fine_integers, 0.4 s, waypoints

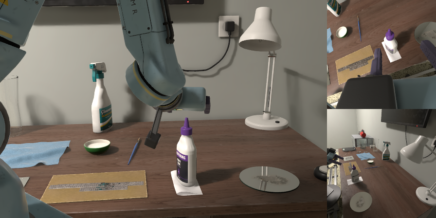R 474 -45 220, 77 40 -50, 47 -88 0, 72. Camera -99 -473 399, 76 60 -24, 62 -79 -2
47374,-4549,22044,-24550,-6060,-14201,7168

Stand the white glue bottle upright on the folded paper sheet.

46264,-5274,23656,-24590,-6074,-14105,7200
